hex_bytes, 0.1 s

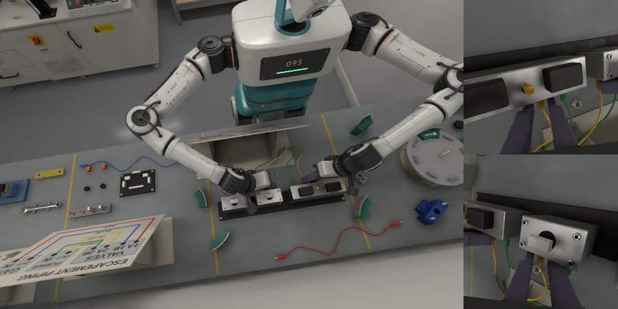R 96 829 201, 53 84 15, -83 54 -12, 23. L 241 827 223, -36 93 1, -92 -36 -13, 23. Base. Camera 894, -6 93 37, 100 6 0

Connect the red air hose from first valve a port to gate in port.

7F57EE75A80E7FC827F147F77F375A8057FF7BE9B5800800800
